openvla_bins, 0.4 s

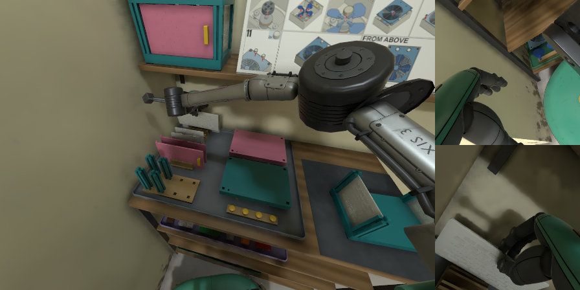R -85 -132 606, 8 39 92, 23 -90 36, 0, tips 15 40 124, 24 54 125, 6 54 125, -10 43 56, -22 41 51. L -260 651 486, -8 69 72, 1 72 -69, 96, tips 15 12 123, 21 -106 124, 4 -106 125, -13 -107 122, -28 -104 102. Base. Head -6 36. Camera 1277, 2 -71 -70

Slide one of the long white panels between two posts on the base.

140 130 124 128 128 128 0 128 128 128 128 128 128 128 128 128 128 128 128 128 128 128 128 128 128 128 128 128 255 128 128 128 128 128 128 128 128 128 128 128 128 128 128 128 128 128 128 128 128
